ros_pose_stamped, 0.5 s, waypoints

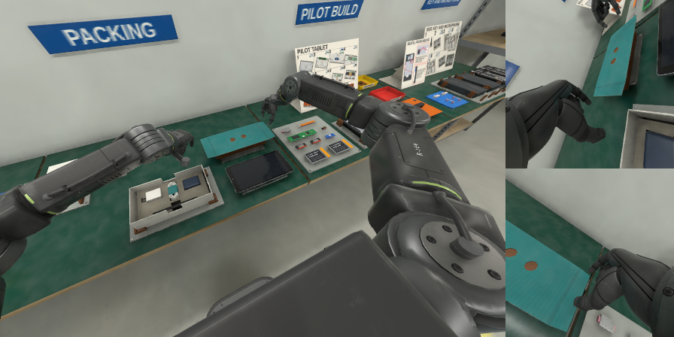R 657 -349 110, 0 20 -98, 100 1 0, 33, tips 13 8 105, 13 71 105, 6 36 62, -8 33 55, -18 33 50. L 593 -6 115, 30 5 -95, -72 66 -19, 32, tips 13 -8 104, 13 -70 105, 6 -36 62, -9 -34 55, -18 -33 50. Base. Camera 124 -34 524, 57 -27 -77, -43 -91 0
right_pose: {position: {x: 0.6566, y: -0.3494, z: 0.1100}, orientation: {x: -0.699, y: -0.708, z: -0.070, w: 0.068}}
right_gripper: {position: 0.0326}
right_thumb: {thumb_x: 0.0127, thumb_y: 0.0082, thumb_z: 0.1045}
right_index: {index_x: 0.0127, index_y: 0.0708, index_z: 0.1054}
right_middle: {middle_x: 0.0057, middle_y: 0.0361, middle_z: 0.0624}
right_ring: {ring_x: -0.0084, ring_y: 0.0335, ring_z: 0.0551}
right_little: {little_x: -0.0176, little_y: 0.0325, little_z: 0.0501}
left_pose: {position: {x: 0.5928, y: -0.0065, z: 0.1151}, orientation: {x: -0.409, y: 0.900, z: -0.040, w: 0.146}}
left_gripper: {position: 0.0323}
left_thumb: {thumb_x: 0.0126, thumb_y: -0.0083, thumb_z: 0.1041}
left_index: {index_x: 0.0127, index_y: -0.0701, index_z: 0.1053}
left_middle: {middle_x: 0.0057, middle_y: -0.0362, middle_z: 0.0624}
left_ring: {ring_x: -0.0086, ring_y: -0.0342, ring_z: 0.0552}
left_little: {little_x: -0.0181, little_y: -0.0328, little_z: 0.0501}
base: {forward: 0.0000, left: 0.0000, turn_left: 0.000}

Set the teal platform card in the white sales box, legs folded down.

right_pose: {position: {x: 0.6569, y: -0.3493, z: 0.0955}, orientation: {x: -0.699, y: -0.708, z: -0.070, w: 0.068}}
right_thumb: {thumb_x: 0.0127, thumb_y: 0.0077, thumb_z: 0.1044}
right_index: {index_x: 0.0127, index_y: 0.0704, index_z: 0.1047}
right_middle: {middle_x: 0.0057, middle_y: 0.0361, middle_z: 0.0625}
right_ring: {ring_x: -0.0085, ring_y: 0.0335, ring_z: 0.0557}
right_little: {little_x: -0.0173, little_y: 0.0324, little_z: 0.0503}
left_pose: {position: {x: 0.6221, y: -0.0430, z: 0.1145}, orientation: {x: -0.569, y: 0.820, z: -0.054, w: 0.039}}
left_gripper: {position: 0.0324}
left_thumb: {thumb_x: 0.0127, thumb_y: -0.0081, thumb_z: 0.1041}
left_index: {index_x: 0.0127, index_y: -0.0703, index_z: 0.1053}
left_middle: {middle_x: 0.0057, middle_y: -0.0362, middle_z: 0.0625}
left_ring: {ring_x: -0.0086, ring_y: -0.0342, ring_z: 0.0553}
left_little: {little_x: -0.0178, little_y: -0.0329, little_z: 0.0504}
base: {forward: 0.0001, left: 0.0000, turn_left: 0.000}
